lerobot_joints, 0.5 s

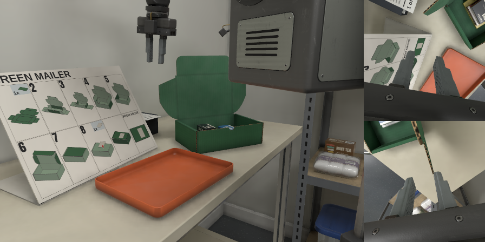R joints 116 13 -131 72 -68 38 -120, 613 -219 249, -8 -1 -100, 99 -7 -8, 30. L joints 121 16 -117 95 -70 21 -63, 567 155 287, 12 3 -99, -76 -64 -11, 30. Torso joints 804. Base. Camera -294 458 308, 89 -40 -23, -42 -91 -1
{"right_j1.pos": 116.0, "right_j2.pos": 13.1, "right_j3.pos": -130.8, "right_j4.pos": 72.0, "right_j5.pos": -68.3, "right_j6.pos": 38.1, "right_j7.pos": -120.5, "right_grip.pos": 27, "left_j1.pos": 121.0, "left_j2.pos": 15.9, "left_j3.pos": -116.9, "left_j4.pos": 95.2, "left_j5.pos": -70.1, "left_j6.pos": 21.0, "left_j7.pos": -62.9, "left_grip.pos": 27, "t1.pos": 804.4, "forward.pos": 0.0, "left.pos": 0.0, "turn_left.pos": 0.0}

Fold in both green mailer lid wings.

{"right_j1.pos": 114.9, "right_j2.pos": 10.4, "right_j3.pos": -132.3, "right_j4.pos": 67.8, "right_j5.pos": -67.0, "right_j6.pos": 40.3, "right_j7.pos": -124.9, "right_grip.pos": 27, "left_j1.pos": 114.0, "left_j2.pos": -1.1, "left_j3.pos": -132.3, "left_j4.pos": 62.1, "left_j5.pos": -64.5, "left_j6.pos": 44.8, "left_j7.pos": -116.5, "left_grip.pos": 28, "t1.pos": 804.5, "forward.pos": 0.1, "left.pos": 0.0, "turn_left.pos": 0.0}
